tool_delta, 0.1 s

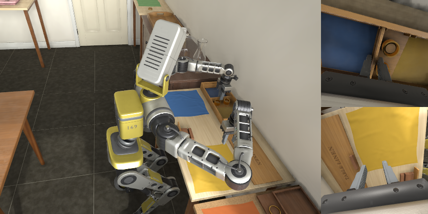R 376 791 701, 0 100 0, -98 0 -20, 40. L 461 897 1179, 0 100 0, 21 0 -98, 17. Base. Camera 936, 4 65 76, 100 -6 0

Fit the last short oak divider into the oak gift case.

R500500500 L488510465500500507500 B500500500
